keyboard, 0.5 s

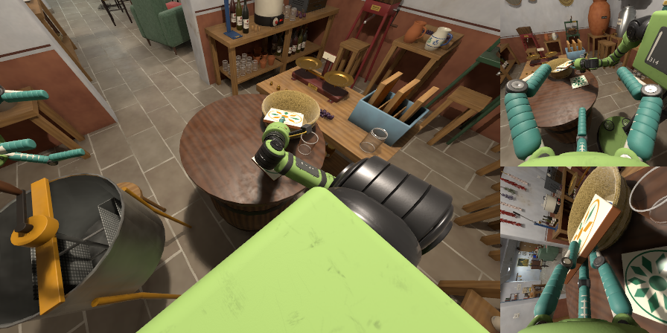R 117 438 482, 28 34 90, 77 47 -42, 19. L -305 193 197, 93 10 36, 36 -42 -83, 102. Camera 597, 0 83 55, 100 0 0

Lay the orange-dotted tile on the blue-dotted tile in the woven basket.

R> d41 r19 w95 k12 q6 j3 x19
